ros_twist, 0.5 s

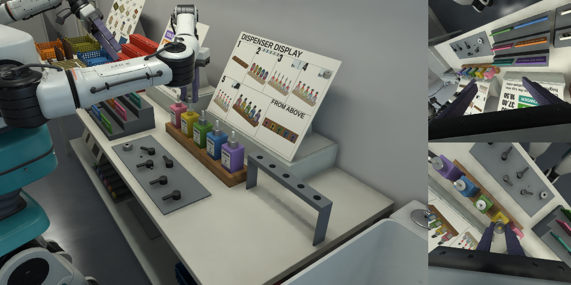R 575 -154 991, 0 0 -100, -34 94 0, 30. L 540 174 1090, 21 -60 -77, 41 77 -48, 128. Base. Camera -177 -895 1445, 66 55 -51, 64 -77 0

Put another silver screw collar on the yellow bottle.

right_twist: {linear: {x: 0.000, y: 0.000, z: -0.021}, angular: {x: 0.00, y: 0.00, z: 0.00}}
right_gripper: {position: 0.000}
left_twist: {linear: {x: 0.000, y: 0.000, z: 0.000}, angular: {x: 0.00, y: 0.00, z: 0.00}}
left_gripper: {position: 0.128}
cmd_vel: {linear: {x: 0.000, y: 0.000}, angular: {z: 0.000}}
